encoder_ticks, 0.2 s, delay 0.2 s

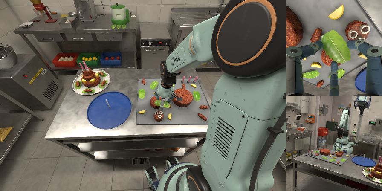R joints 8 11 121 1 39 -91, 372 -59 943, -1 -1 -100, 13 99 -1, 60, tips 0 -36 146, 34 20 146, -33 19 147. Torso joints 255. Base. Head -20 52. Camera 45 184 1497, 59 -21 -78, -34 -94 0
2143,2170,3429,2060,2496,1008,60,0,-36,146,34,20,146,-33,19,147,255,0,0,2048,1825,2634

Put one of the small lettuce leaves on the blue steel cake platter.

2015,2249,3298,2039,2547,1212,45,0,-34,146,30,18,146,-29,18,146,255,0,0,2048,1825,2634
